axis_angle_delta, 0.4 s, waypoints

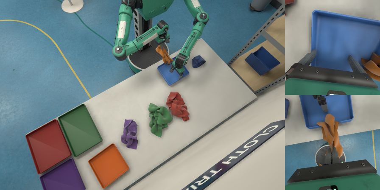R 419 -139 919, 15 0 -99, 0 -100 0, 2. L 646 -134 812, 0 0 -100, -100 0 0, 109. Base. Camera 1061 -718 2015, -31 17 -94, 53 85 -1

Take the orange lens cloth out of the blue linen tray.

right position: -0.6 0.0 0.6; rotation: 0.00 0.74 0.67 0.4; gripper: 0.1
left position: 0.7 0.3 -1.6; rotation: 0.09 -0.99 0.07 3.5; gripper: 10.8
base: 0.0 0.0 0.0
